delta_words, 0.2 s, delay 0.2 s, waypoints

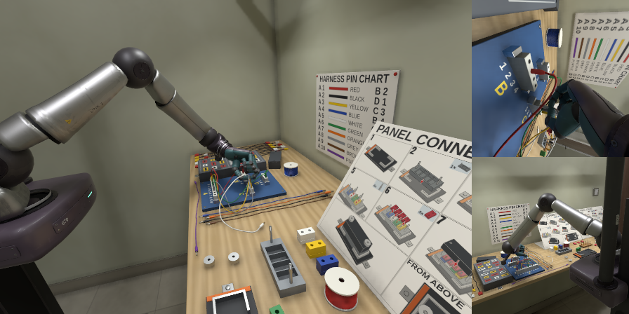R 7 349 683, 15 62 -77, 98 -1 18, 0, tips 17 40 105, 20 50 107, 7 44 67, -10 42 59, -22 40 54. Base. Camera 405, -4 35 94, 99 12 0

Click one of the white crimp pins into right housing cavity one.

R left 3 down 11 away 2 tipnear 1t501505499i500494498m500500503r500500502l501499502 B500500500
